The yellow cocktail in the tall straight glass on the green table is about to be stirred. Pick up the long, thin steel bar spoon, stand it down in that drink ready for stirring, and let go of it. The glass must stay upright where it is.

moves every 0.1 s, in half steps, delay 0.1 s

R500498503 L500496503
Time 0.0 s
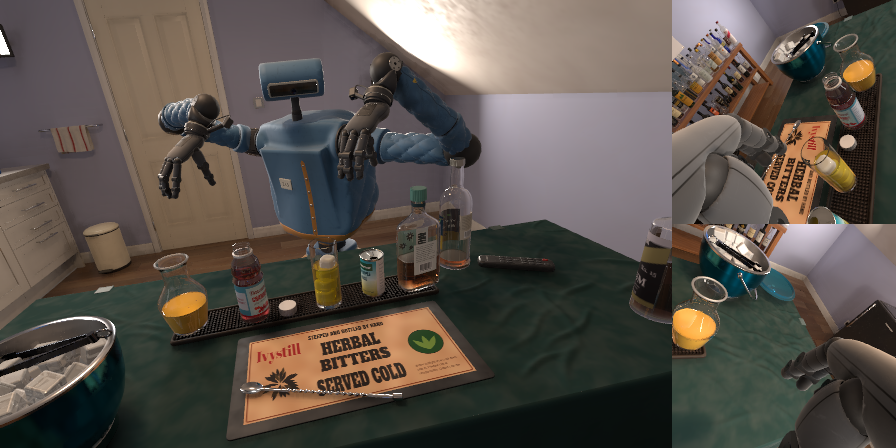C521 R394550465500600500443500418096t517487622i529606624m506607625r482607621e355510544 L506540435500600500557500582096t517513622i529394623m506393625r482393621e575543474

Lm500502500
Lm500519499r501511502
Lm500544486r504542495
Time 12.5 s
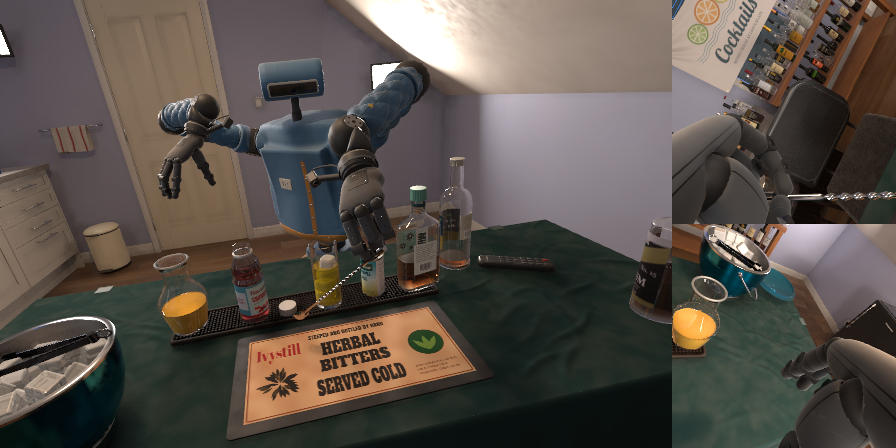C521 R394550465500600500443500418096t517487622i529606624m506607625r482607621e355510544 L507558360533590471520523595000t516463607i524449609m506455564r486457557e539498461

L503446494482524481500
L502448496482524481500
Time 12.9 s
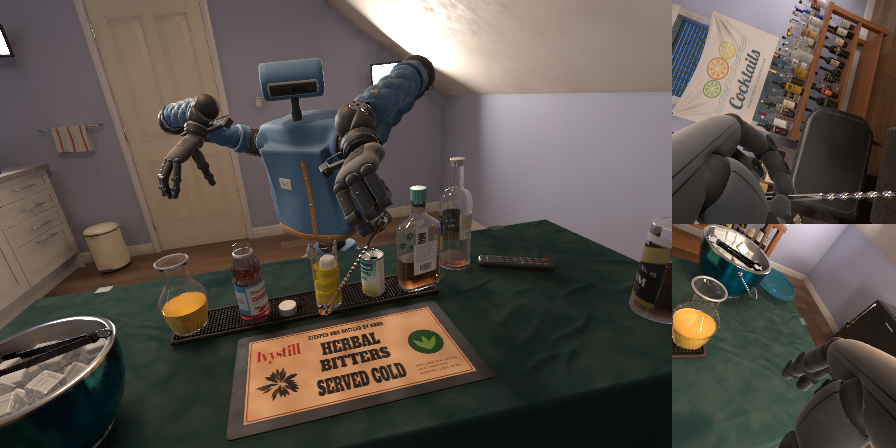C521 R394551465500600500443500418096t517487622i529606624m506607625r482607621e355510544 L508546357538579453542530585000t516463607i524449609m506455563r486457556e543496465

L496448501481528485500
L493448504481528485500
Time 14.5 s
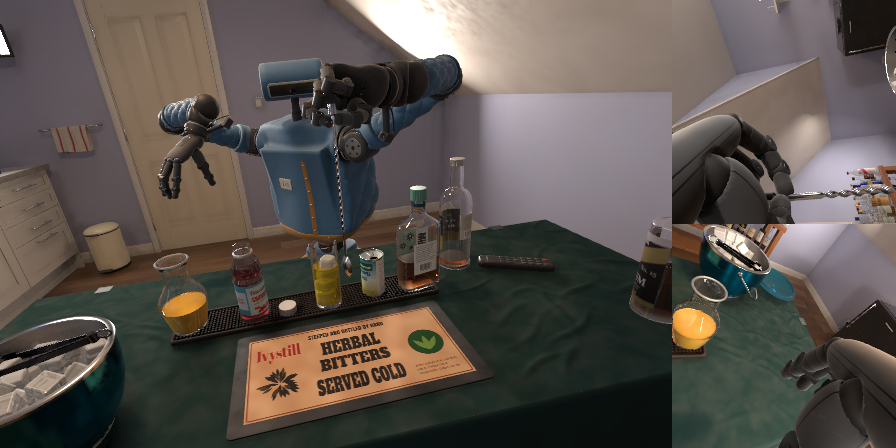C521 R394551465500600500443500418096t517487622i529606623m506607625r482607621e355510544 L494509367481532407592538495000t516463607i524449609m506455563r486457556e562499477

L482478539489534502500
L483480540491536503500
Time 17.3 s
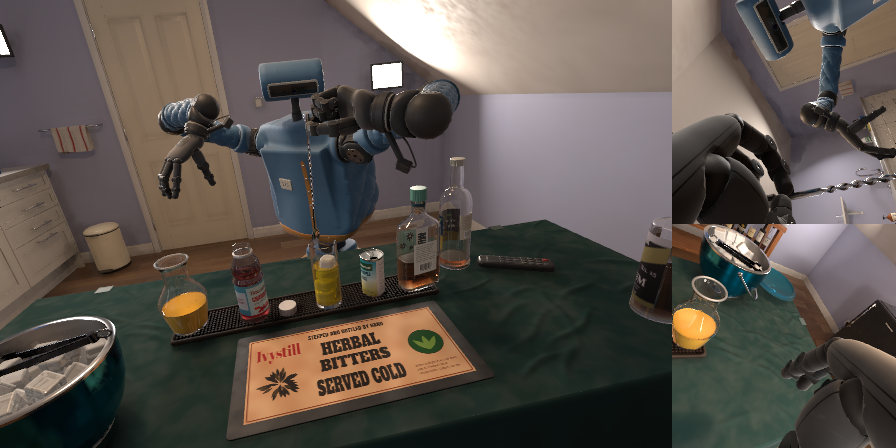C521 R394551465500600500443500418096t517487622i529606624m506607625r482607621e355510544 L480514408402515491515539409000t517463607i524449609m506455563r486457556e551511461

L491532511497500497500
L491536511
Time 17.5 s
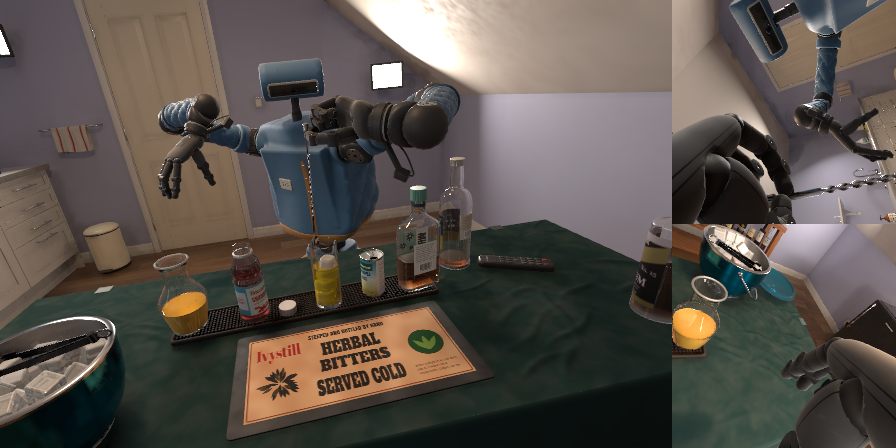C521 R394551465500600500443500418096t517487622i529606624m506607625r482607621e355510544 L480519409402516490515538409000t517463607i524449609m506455563r486457556e552512461

L494540511497500497500
L494546511497500497500
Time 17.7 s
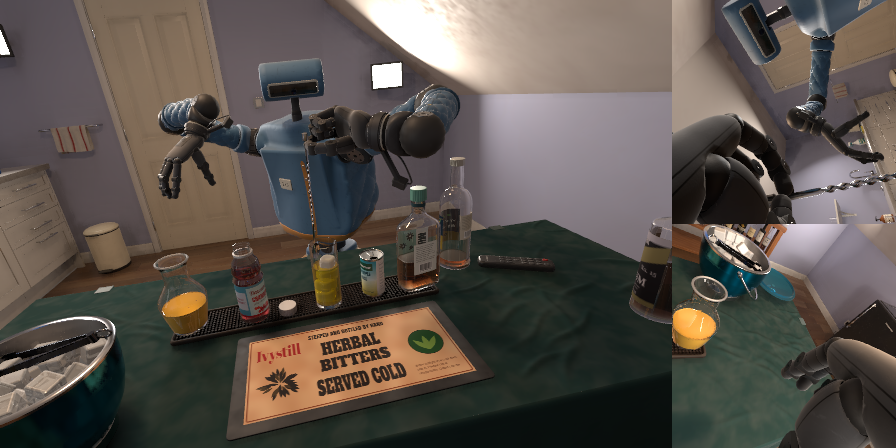C521 R394550465500600500443500418096t517487622i529606624m506607625r482607621e355510544 L479523410402517490515537408000t517463607i524449609m506455563r486457556e553513461

L494550511496500496500
L494554511
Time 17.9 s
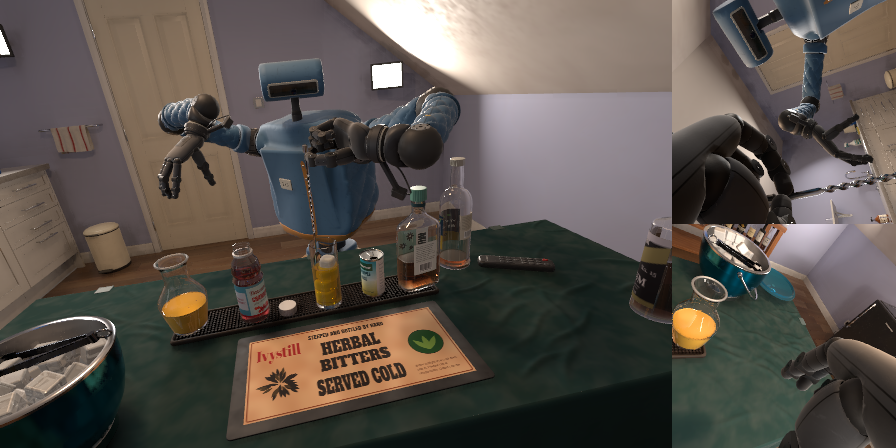C521 R394551465500600500443500418096t517487622i529606623m506607625r482607621e355510544 L478529411402518490516536408000t517463607i524449609m506455563r486457556e554514461

L495554510497500497500e490508490
L497548508
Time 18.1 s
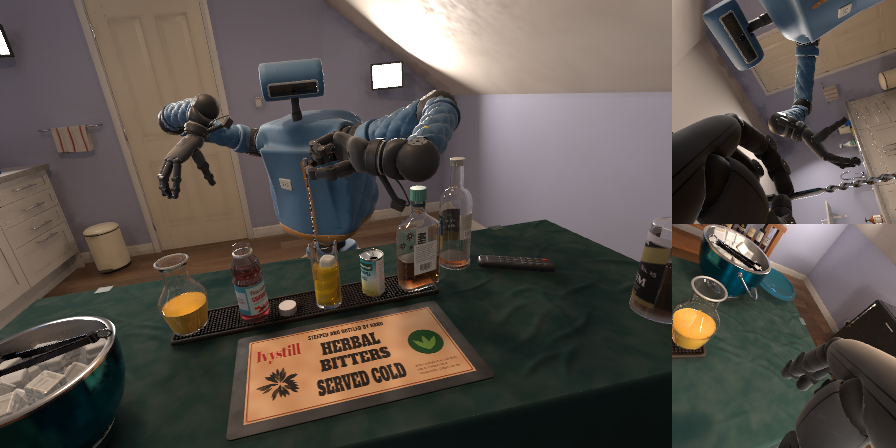C521 R394550465500600500443500418096t517487622i529606624m506607625r482607621e355510544 L477536411402519490516535408000t517463607i524449609m506455563r486457556e554516461

L497540506
L494532505
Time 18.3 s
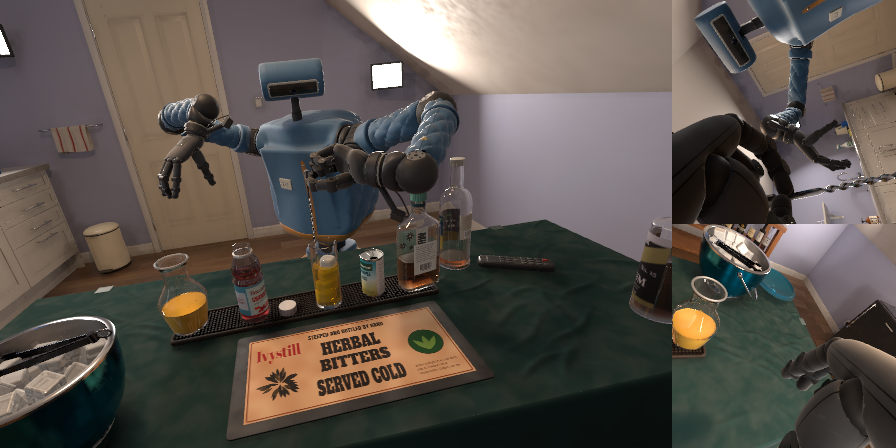C521 R394550465500600500443500418096t517487622i529606624m506607625r482607621e355510544 L477541412402519490516534408000t517463607i524449609m506455563r486457556e554517460

L493524507
L493516507
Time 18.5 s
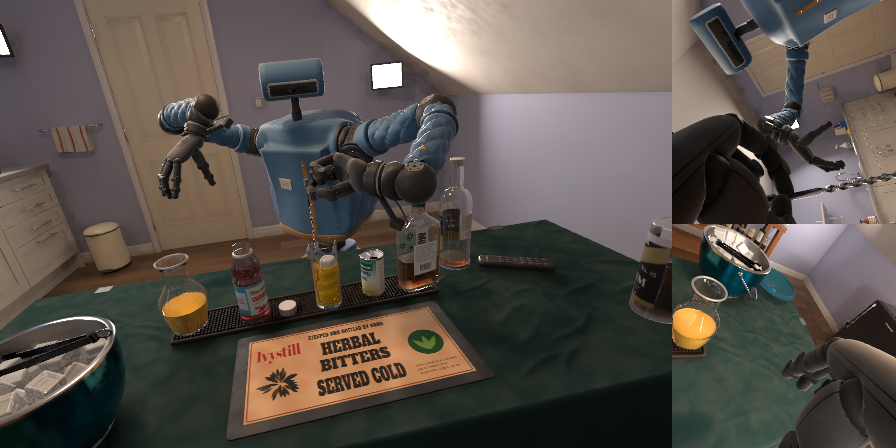C521 R394551465500600500443500418096t517487622i529606623m506607625r482607621e355510544 L476545412402519490516534407000t517463607i524449609m506455563r486457556e553518459

L494510505
L496504504
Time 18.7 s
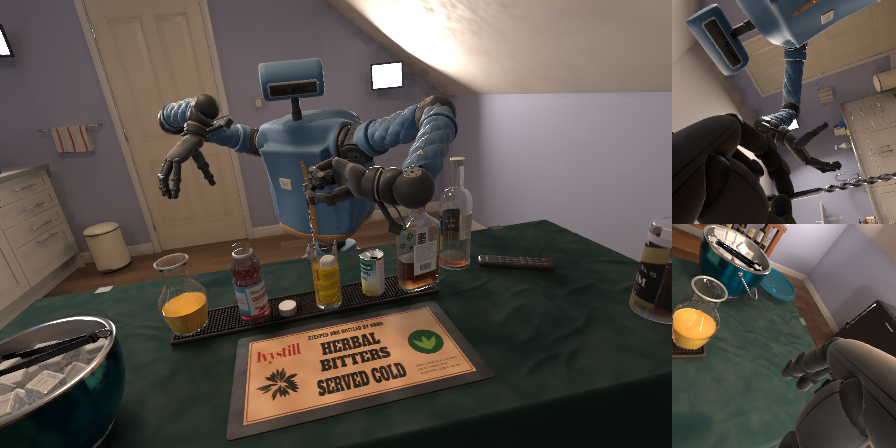C521 R394551465500600500443500418096t517487622i529606624m506607625r482607621e355510544 L476547412402519490516534408000t517463607i524449609m506455563r486457556e553519459

hold
hold
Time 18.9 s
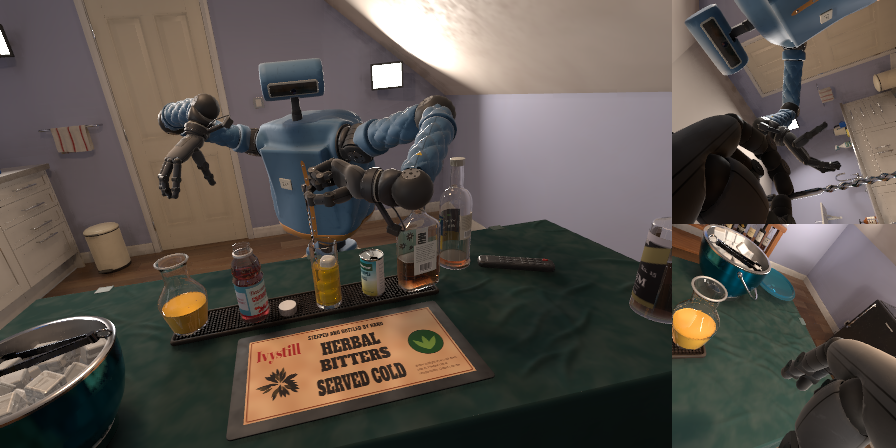C521 R394550465500600500443500418096t517487622i529606624m506607625r482607621e355510544 L475547412402519490516534407000t517463607i524449609m506455563r486457556e553519458

hold
hold
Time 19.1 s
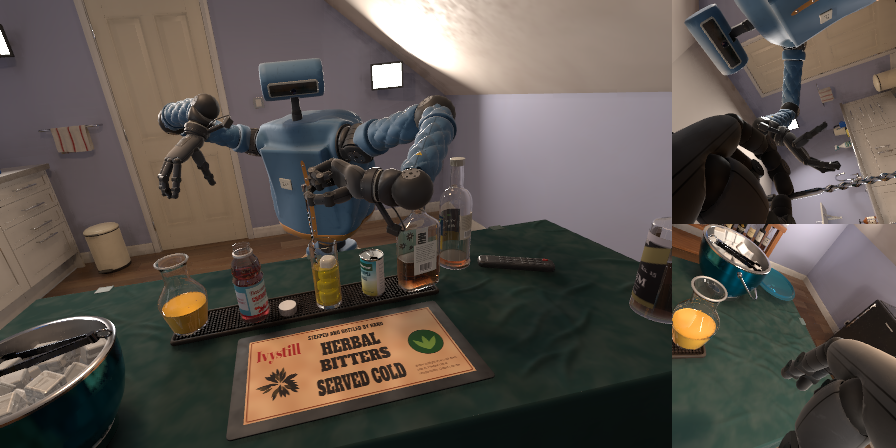C521 R394550465500600500443500418096t517487622i529606623m506607625r482607621e355510544 L475547412402519490516534407000t517463607i524449609m506455563r486457556e553519458

L501500504500500500500t503494498
Lt502497499i500504497
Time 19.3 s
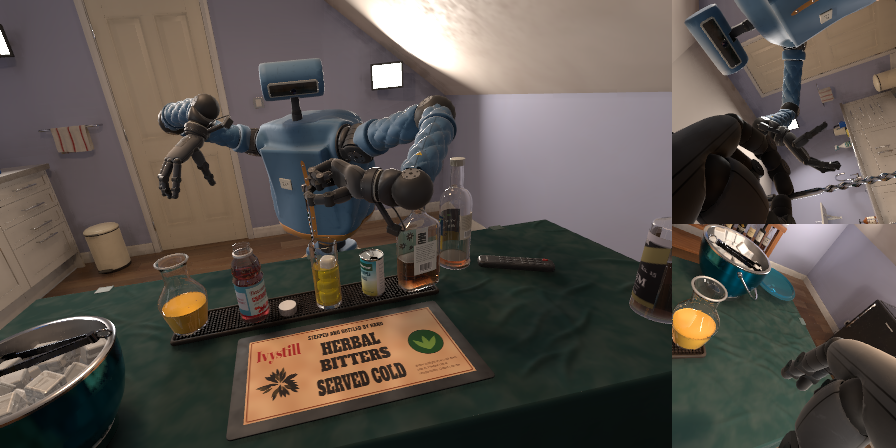C521 R394551465500600500443500418096t517487622i529606624m506607625r482607621e355510544 L475547412402519490516534407000t517463607i524449609m506455563r486457556e553519458

Lt500501500i500499500
hold
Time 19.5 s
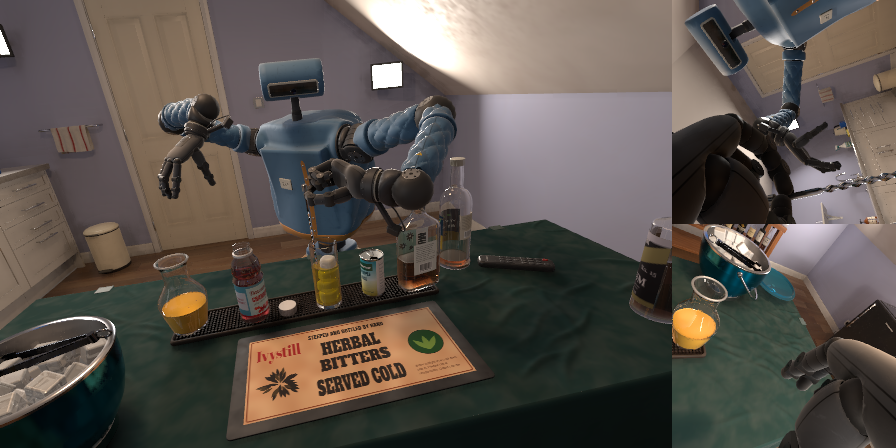C521 R394551465500600500443500418096t517487622i529606623m506607625r482607621e355510544 L475547412402518490516534407000t517463607i524449609m506455563r486457556e553519458

Lt500502500i500498500
Lt500503500i500497500
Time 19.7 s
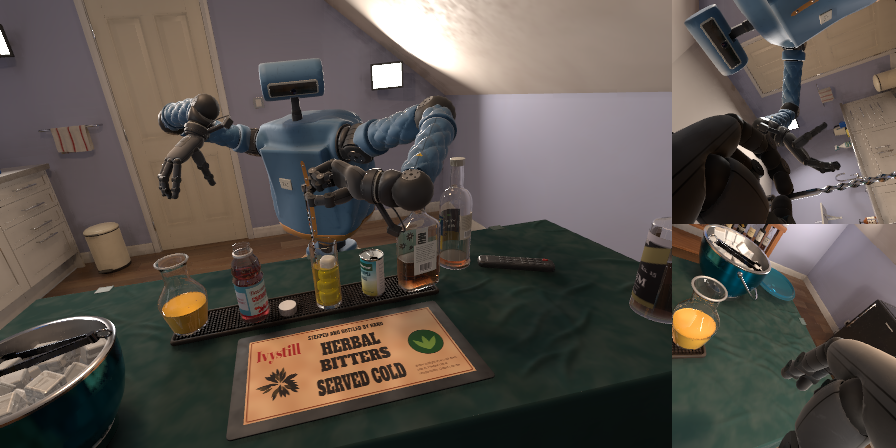C521 R394551465500600500443500418096t517487622i529606624m506607625r482607621e355510544 L475547412402519490516534407000t517464607i524448609m506455563r486457556e553519458

Lt500505500i500494500m500500502r500501502
Lt500509501i501489500m500501506r500501505
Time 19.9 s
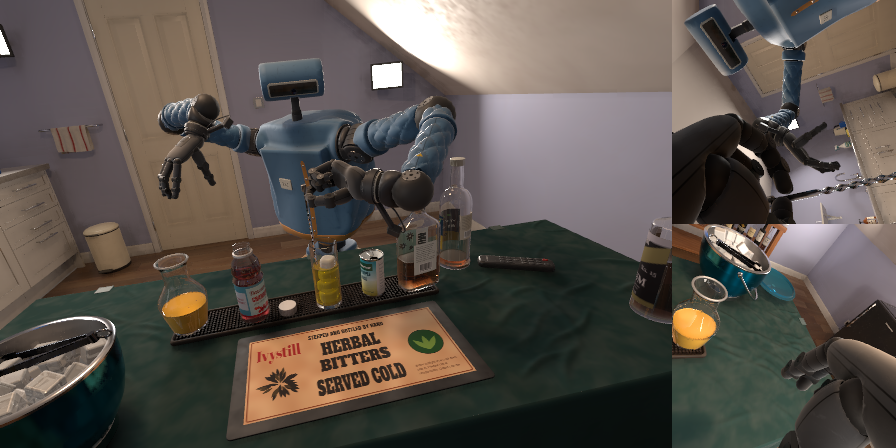C521 R394551465500600500443500418096t517487622i529606623m506607625r482607621e355510544 L475548412402519490516534407000t517465607i525446609m506455563r486457556e553519458

Lt500513500i501485500m500502507r500501505
Lt501516501i502483500m500501507r500501506
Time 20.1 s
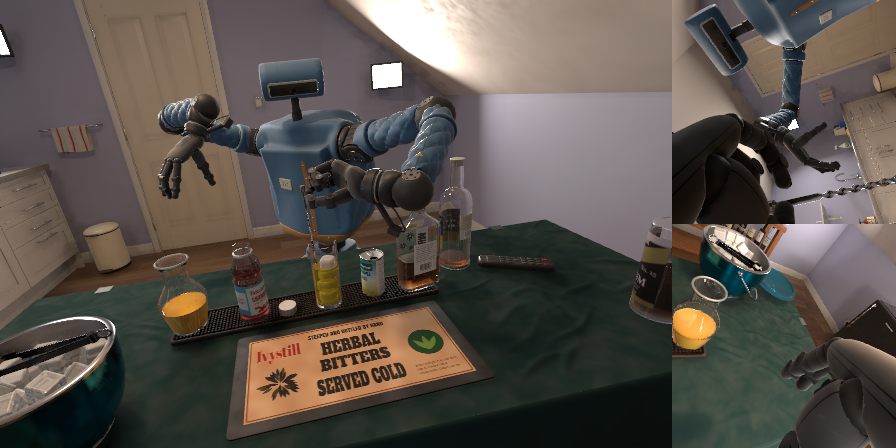C521 R394551465500600500443500418096t517487622i529606623m506607625r482607621e355510544 L475547412402519490516534407006t517471608i525439609m506456567r487458560e553519458

Lt500517507i501482504m500500505r500501505
Lt500517513i501482512m500499504r500501504
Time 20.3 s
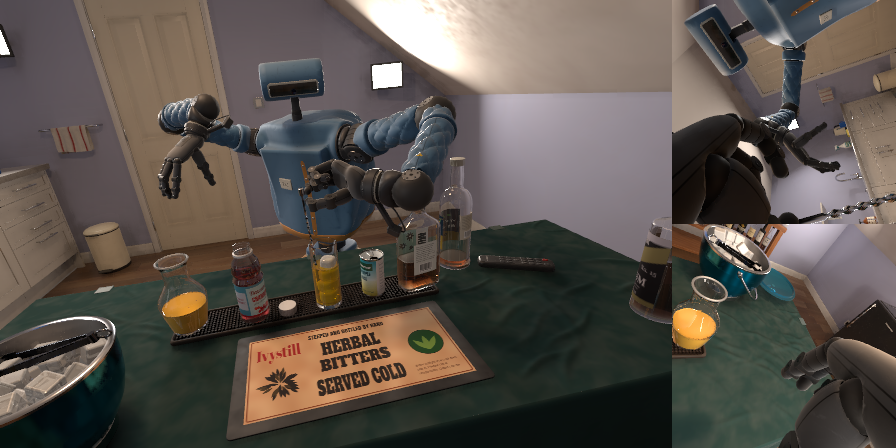C521 R394551465500600500443500418096t517487622i529606623m506607625r482607621e355510544 L475547412402519490516534407022t517481608i526428609m506457572r487459563e553519458

Lt500512513i501487512
Lt500507507r500500501
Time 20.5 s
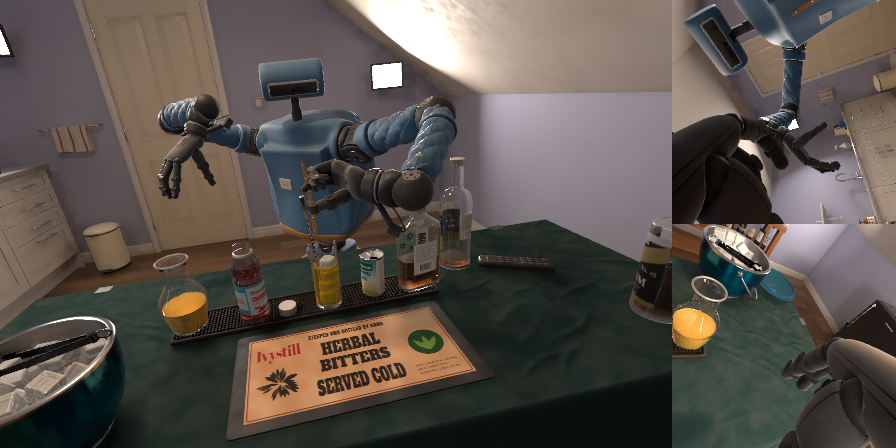C521 R394550465500600500443500418096t517487622i529606624m506607625r482607621e355510544 L475547412402519490516534407039t517491618i527416618m506456574r487460566e553519458

Lt500503502r500500501
Lt500503500
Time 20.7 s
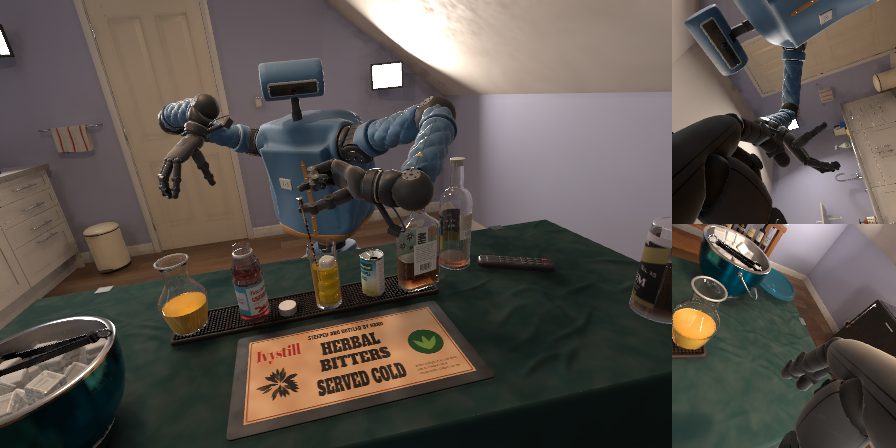C521 R394550465500600500443500418096t517487622i529606624m506607625r482607621e355510544 L475547412402519490516534407044t517495622i527412622m506456574r487460566e553519458

hold
L506496503
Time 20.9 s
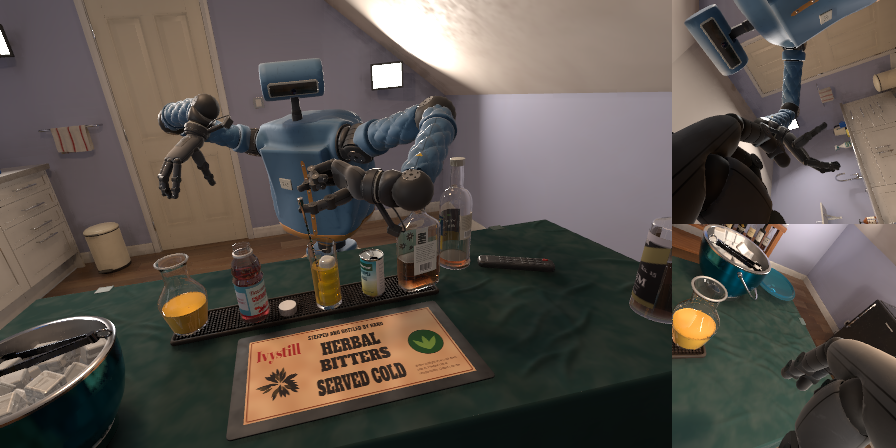C521 R394551465500600500443500418096t517487622i529606624m506607625r482607621e355510544 L475547412402519490516534407045t517496622i527412622m506456574r487460567e553519458

L516496502
L532496502
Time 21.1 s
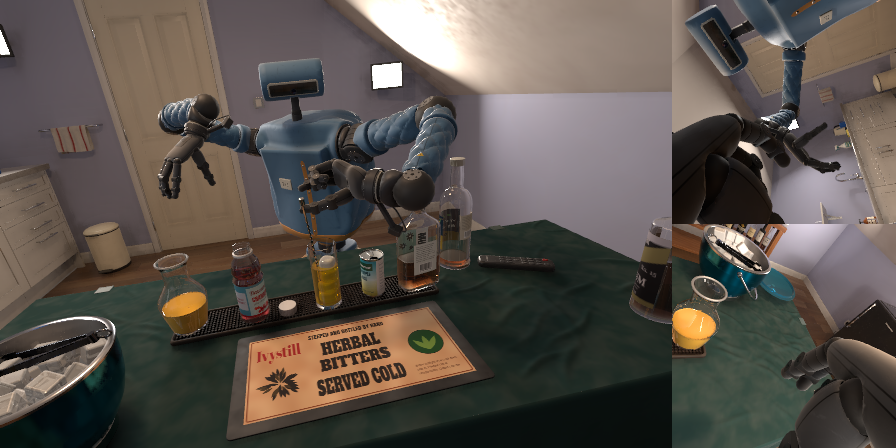C521 R394551465500600500443500418096t517487622i529606624m506607625r482607621e355510544 L476547412402519490516534407046t517497622i527412622m506456574r487460567e553519459

L547496503
L557492502
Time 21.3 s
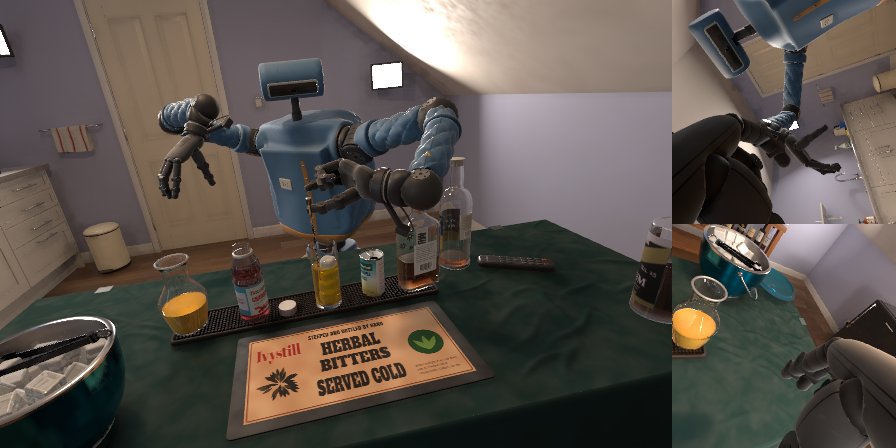C521 R394551465500600500443500418096t517487622i529606623m506607625r482607621e355510544 L481547412402519490516534407046t517497622i527412622m506456574r487460567e555520459

L562490502t500498499
L564476501
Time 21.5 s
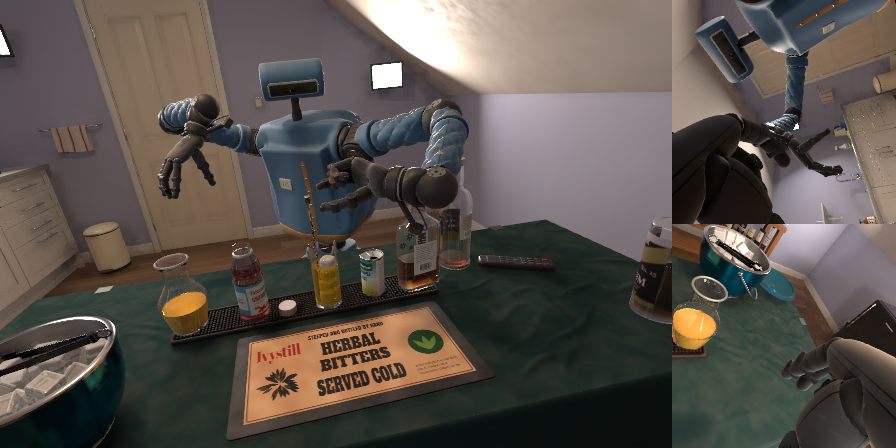C521 R394551465500600500443500418096t517487622i529606624m506607625r482607621e355510544 L487547412402519490516534407046t517497622i527412622m506456574r487460567e558521461

L562460502
L554450502
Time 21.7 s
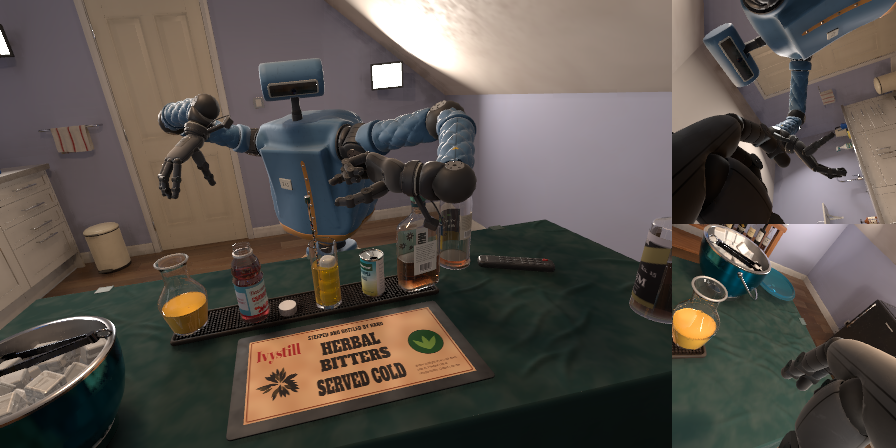C521 R394551465500600500443500418096t517487622i529606624m506607625r482607621e355510544 L495544411402519490516534407044t517495621i527412622m506456574r487460567e560522463

L541442503
L523456504
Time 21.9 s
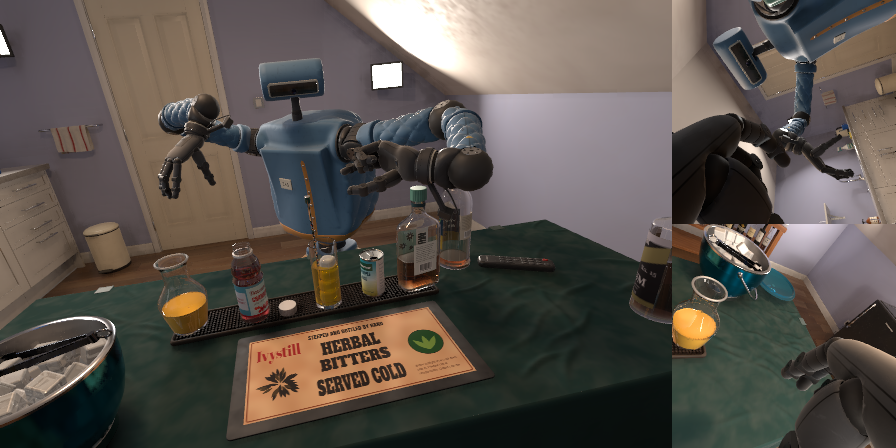C521 R394550465500600500443500418096t517487622i529606624m506607625r482607621e355510544 L500539411402519490516534407044t517495621i527412622m506456574r487460567e562522464

L507480504
hold
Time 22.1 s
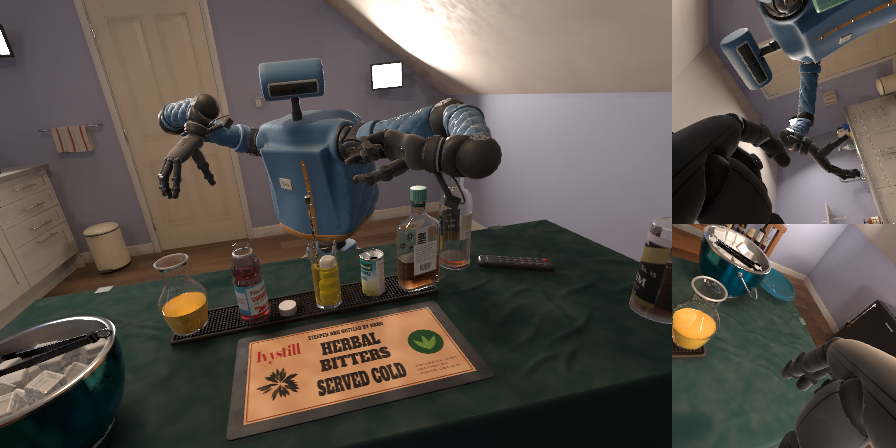C521 R394550465500600500443500418096t517487622i529606623m506607625r482607621e355510544 L502535411402519490516534407044t517495621i527412622m506456574r487460567e563521465

hold
hold
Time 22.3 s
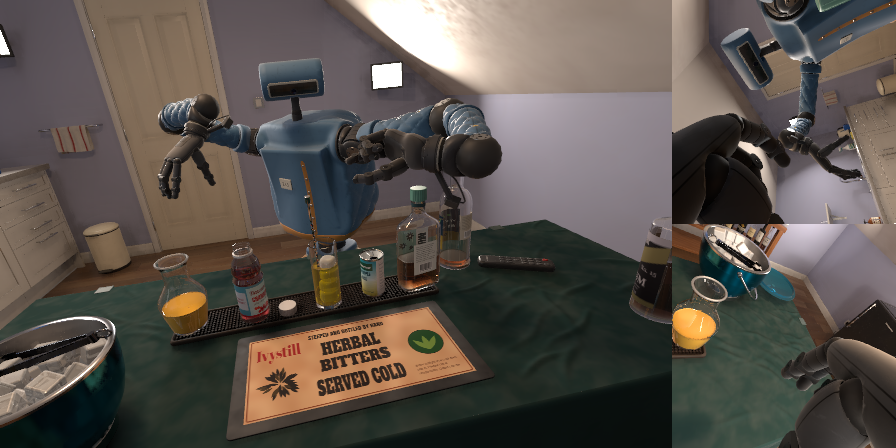C521 R394551465500600500443500418096t517487622i529606623m506607625r482607621e355510544 L502535411402519490516534407044t517495621i527412622m506456574r487460567e563521465

L500496506
hold
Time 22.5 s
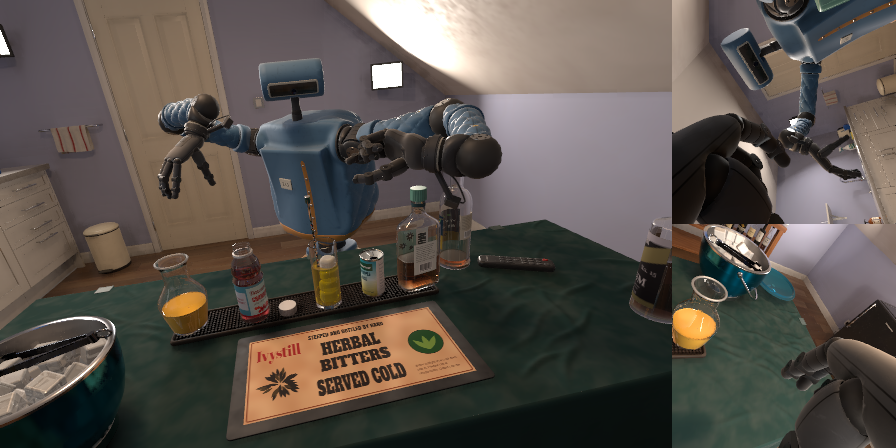C521 R394551465500600500443500418096t517487622i529606624m506607625r482607621e355510544 L502535411402519490516534407044t517495621i527412622m506456574r487460567e563521465

L501496507
hold
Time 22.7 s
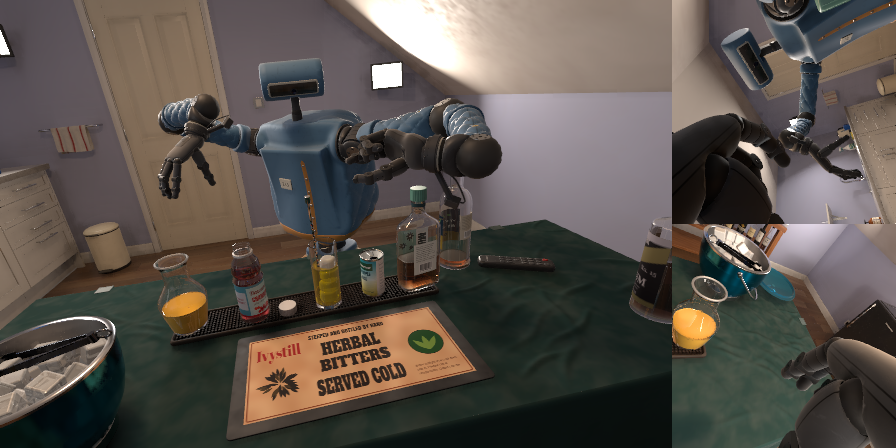C521 R394551465500600500443500418096t517487622i529606624m506607625r482607621e355510544 L502535411402519490516534407044t517495621i527412622m506456574r487460567e563521465

hold
L498498504
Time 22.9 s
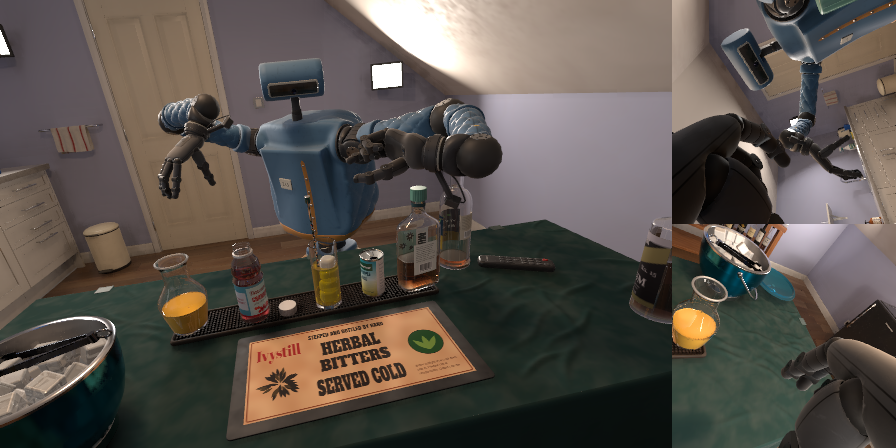C521 R394551465500600500443500418096t517487622i529606624m506607625r482607621e355510544 L503535411402519490516534407044t517495621i527412622m506456574r487460567e563522465

hold
hold
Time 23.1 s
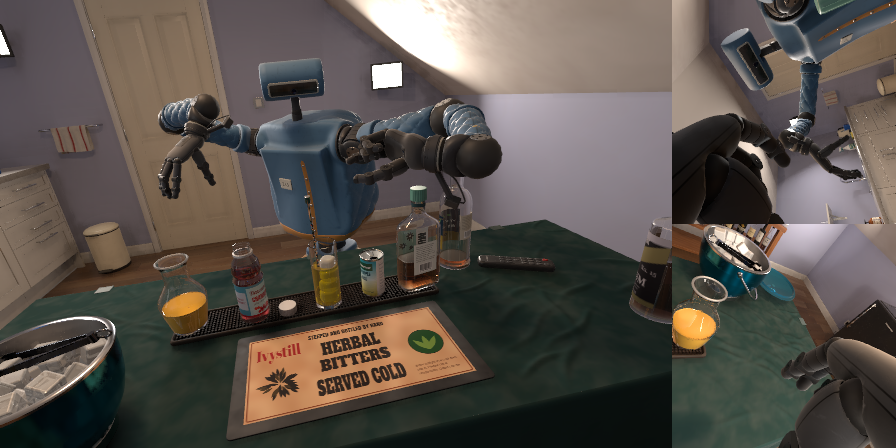C521 R394551465500600500443500418096t517487622i529606624m506607625r482607621e355510544 L502535411402519490516534407044t517495621i527412622m506456574r487460567e563522465

hold
hold
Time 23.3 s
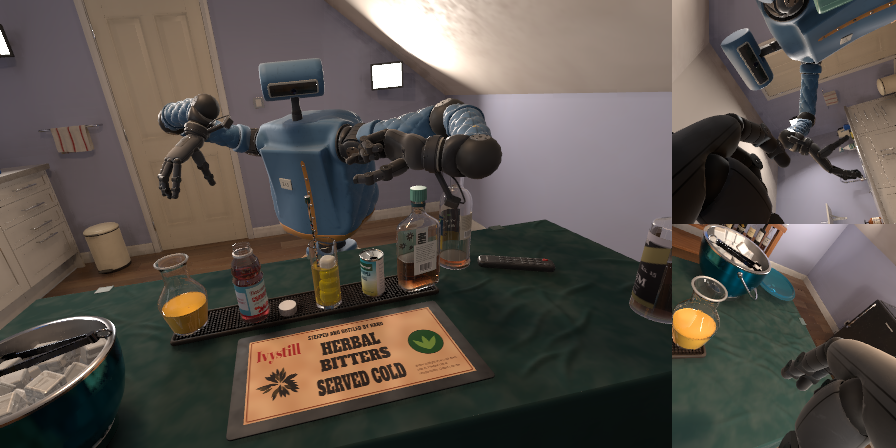C521 R394551465500600500443500418096t517487622i529606624m506607625r482607621e355510544 L502535411402519490516534407044t517495621i527412622m506456574r487460567e563522465

hold
hold
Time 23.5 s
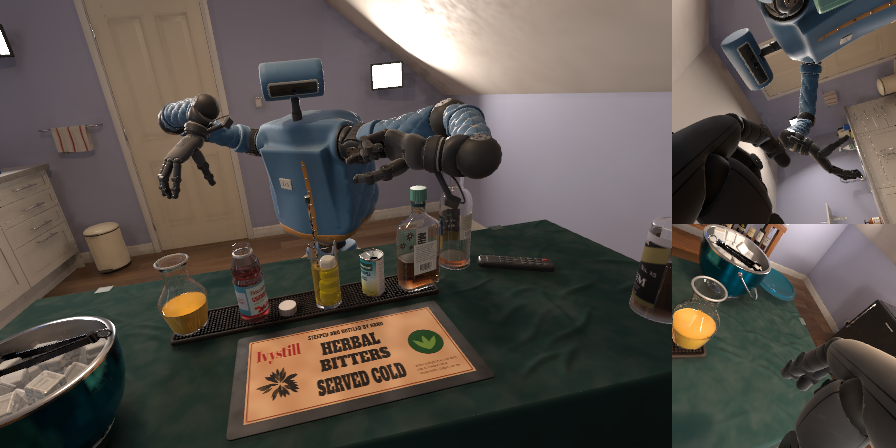C521 R394551465500600500443500418096t517487622i529606624m506607625r482607621e355510544 L502535411402519490516534407044t517495621i527412622m506456574r487460567e563522465

hold
L500496506
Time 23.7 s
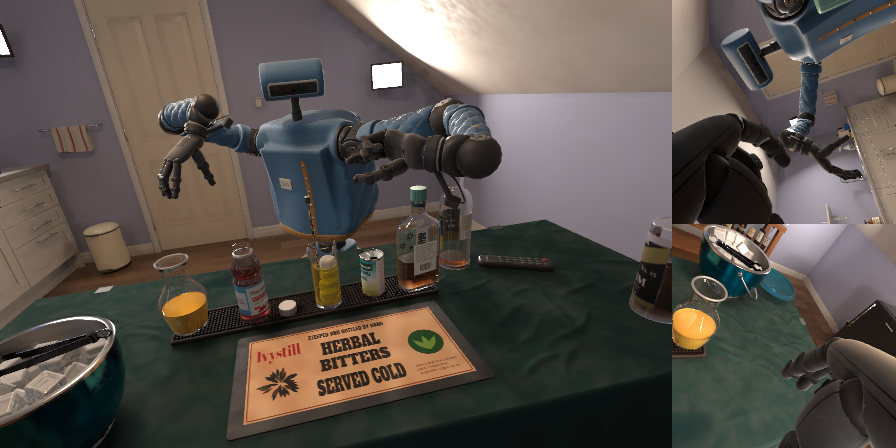C521 R394551465500600500443500418096t517487622i529606624m506607625r482607621e355510544 L502535411402519490516534407044t517495621i527412622m506456574r487460567e563522465

hold
hold
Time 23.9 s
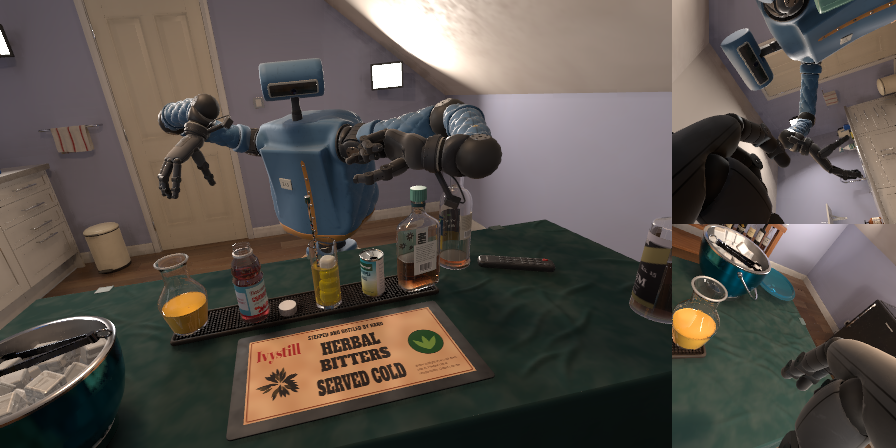C521 R394551465500600500443500418096t517487622i529606624m506607625r482607621e355510544 L502535411402519490516534407044t517495621i527412622m506456574r487460567e563522465

hold
hold
